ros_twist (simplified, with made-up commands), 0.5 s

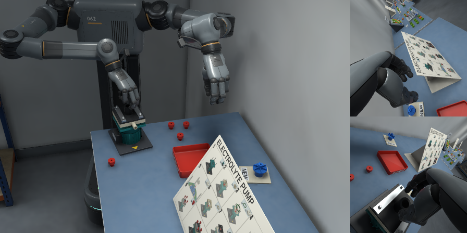R 427 104 191, -1 0 -100, 76 65 0, 41, tips 17 18 123, 26 75 124, 6 75 124, -13 40 66. L 654 399 367, -1 1 -100, -94 -34 1, 33, tips 16 -22 124, 26 -72 125, 6 -72 125, -13 -41 67. Base. Camera 1760 263 1066, -82 1 -58, 0 100 2

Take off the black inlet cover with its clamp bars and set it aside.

right_twist: {linear: {x: 0.000, y: -0.003, z: -0.043}, angular: {x: 0.00, y: 0.00, z: 0.00}}
right_gripper: {position: 0.026}
right_thumb: {thumb_x: 0.000, thumb_y: 0.009, thumb_z: 0.000}
right_index: {index_x: -0.001, index_y: -0.010, index_z: 0.000}
right_middle: {middle_x: 0.000, middle_y: -0.014, middle_z: 0.000}
right_ring: {ring_x: 0.000, ring_y: 0.000, ring_z: 0.000}
left_twist: {linear: {x: 0.000, y: 0.000, z: 0.000}, angular: {x: 0.00, y: 0.00, z: 0.00}}
left_gripper: {position: 0.034}
left_thumb: {thumb_x: 0.000, thumb_y: 0.000, thumb_z: 0.000}
left_index: {index_x: 0.000, index_y: 0.000, index_z: 0.000}
left_middle: {middle_x: 0.000, middle_y: 0.000, middle_z: 0.000}
left_ring: {ring_x: 0.000, ring_y: 0.000, ring_z: 0.000}
cmd_vel: {linear: {x: 0.000, y: 0.000}, angular: {z: 0.000}}
